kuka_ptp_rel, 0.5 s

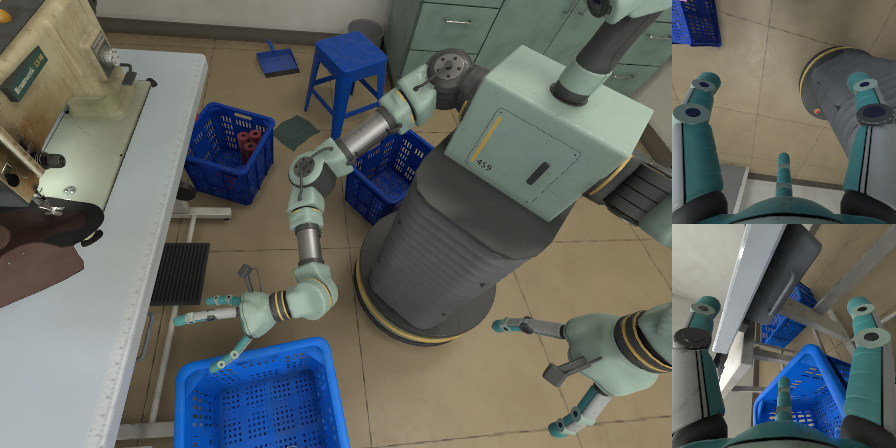R joints 59 22 -76 75 16 -100 -55, 729 -259 32, 81 -54 -25, -21 14 -97, 142, tips 0 -82 147, 71 42 147, -71 41 147. L joints 120 47 -96 112 -106 119 -64, 420 223 250, 0 0 -100, 0 -100 0, 142, tips 0 82 147, 71 -41 147, -71 -41 147. Torso joints 143. Camera 718 2 734, -44 -29 -85, -67 74 10

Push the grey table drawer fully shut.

R: PTP_REL {A1 -2.22, A2 1.98, A3 3.32, A4 11.18, A5 3.65, A6 -8.24, A7 -0.96}
